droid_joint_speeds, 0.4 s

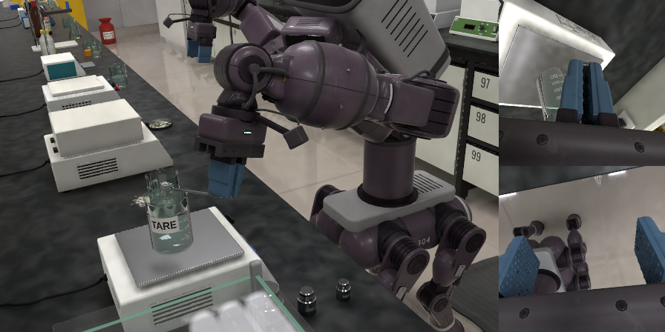R joints 100 127 -22 134 -56 91 -130, 522 -330 225, 19 0 -98, 0 -100 0, 94. L joints 144 98 -80 72 87 -92 119, 804 579 234, 32 16 -93, 85 38 36, 5. Torso joints 41. Camera 1030 1216 574, -35 -84 -42, -91 42 -7

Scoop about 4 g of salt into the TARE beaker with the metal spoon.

[0.00, 0.00, 0.00, 0.00, 0.00, 0.00, 0.00, 0.00, -0.07, 0.21, 0.02, 0.55, -0.50, 0.41, 0.14, 1.00, 0.000]
